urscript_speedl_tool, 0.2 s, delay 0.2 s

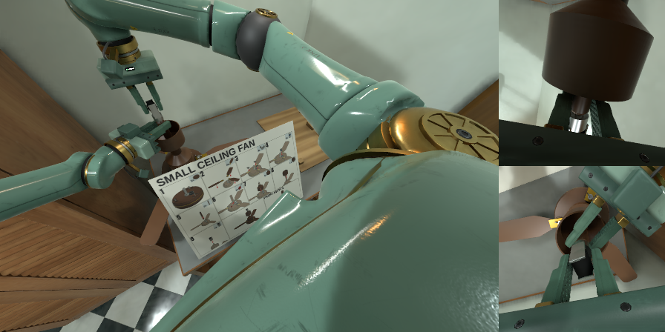R -263 273 393, 0 100 0, -90 0 -44, 25. L -262 333 394, 40 14 91, -91 0 41, 22. Base. Head -46 54. Camera 1394, 0 81 58, 100 0 0

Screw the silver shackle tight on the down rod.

speedl(in_tool([0.001, 0.000, -0.001, 0.00, -0.01, 2.12]), a=5) # right
rq_move(198) # right
speedl(in_tool([0.000, 0.000, 0.000, 0.00, 0.00, 0.00]), a=5) # left
rq_move(255) # left
set_base([0.000, 0.000, 0.00])
set_head([0.00, 0.00])
